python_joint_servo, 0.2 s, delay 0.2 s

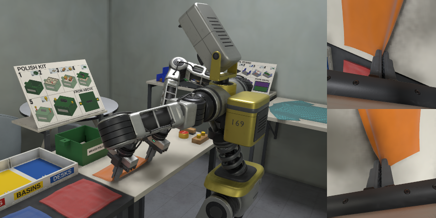R joints 106 -13 -123 109 -107 62 38, 324 71 24, 36 0 -93, 93 0 36, 4. L joints 94 82 -124 141 -135 62 -19, 322 286 24, 36 0 -93, -93 -1 -36, 2. Torso joints 427. Base. Camera -426 1092 610, 54 -80 -27, -82 -57 4
right.servo_j([1.859, -0.227, -2.152, 1.908, -1.861, 1.074, 0.664])
right.gripper.move(0.004)
left.servo_j([1.633, 1.435, -2.168, 2.452, -2.362, 1.090, -0.328])
left.gripper.move(0.002)
torso.move(0.427)
base.move(0.000, 0.000, 0.000)

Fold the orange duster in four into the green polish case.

right.servo_j([1.829, -0.188, -2.129, 1.894, -1.826, 1.075, 0.596])
right.gripper.move(0.016)
left.servo_j([1.642, 1.423, -2.163, 2.444, -2.303, 1.105, -0.349])
left.gripper.move(0.015)
torso.move(0.428)
